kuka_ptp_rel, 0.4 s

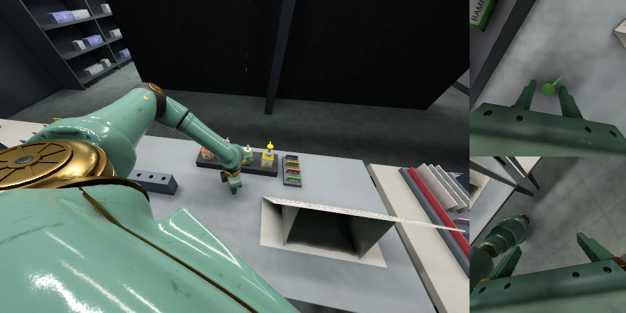R joints 109 13 67 106 23 131 8, 200 -584 439, 0 0 -100, 0 -100 0, 110. L joints 82 50 -124 104 84 -59 46, 376 286 21, 0 0 -100, -55 -84 0, 45. Torso joints 402. Base. Head 39 49. Camera 106 49 636, 51 42 -75, 63 -77 0

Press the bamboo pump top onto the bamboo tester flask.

L: PTP_REL {A1 -0.05, A2 -0.02, A3 0.01, A4 -0.02, A5 0.08, A6 -0.02, A7 0.29}
L: GRIP(0.0)
